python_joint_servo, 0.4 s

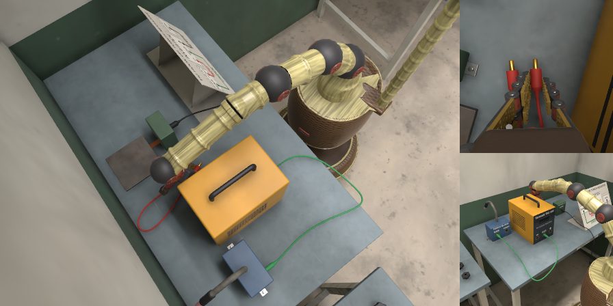R joints 12 43 21 43 -6 91 162, 707 -177 846, -33 -4 -94, -11 99 0, 20. Torso joints 41. Base. Camera 883 223 2136, -23 -25 -94, -66 75 -4
arm.servo_j([0.213, 0.757, 0.363, 0.749, -0.109, 1.588, 2.830])
arm.gripper.move(0.020)
torso.move(0.041)
base.move(0.000, 0.000, 0.000)

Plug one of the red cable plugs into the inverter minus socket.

arm.servo_j([0.236, 0.634, 0.387, 0.837, -0.119, 1.585, 2.698])
arm.gripper.move(0.000)
